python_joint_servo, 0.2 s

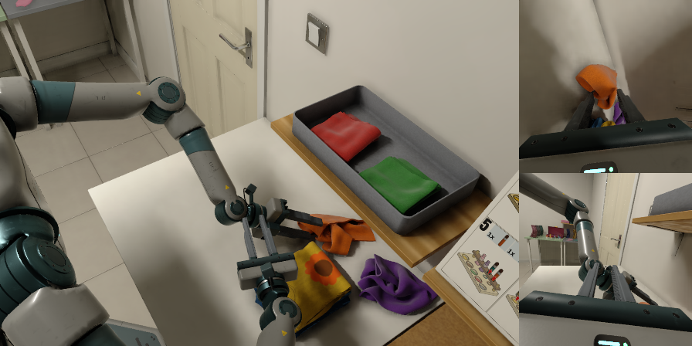R joints 28 61 -57 112 -14 25 -113, 532 -143 224, 35 94 -4, 94 -35 -1, 30. L joints 74 2 -124 80 -3 -53 25, 729 -142 53, 80 -37 -47, 43 -20 88, 55. Torso joints 781. Base. Camera 175 -717 1115, 37 58 -73, 84 -54 0
right.servo_j([0.491, 1.065, -0.995, 1.963, -0.237, 0.436, -1.969])
right.gripper.move(0.030)
left.servo_j([1.292, 0.027, -2.168, 1.402, -0.045, -0.925, 0.444])
left.gripper.move(0.055)
torso.move(0.781)
base.move(0.000, 0.000, 0.000)

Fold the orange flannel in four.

right.servo_j([0.490, 1.065, -0.995, 1.963, -0.237, 0.436, -1.969])
left.servo_j([1.285, 0.006, -2.168, 1.338, -0.038, -0.883, 0.444])
left.gripper.move(0.052)
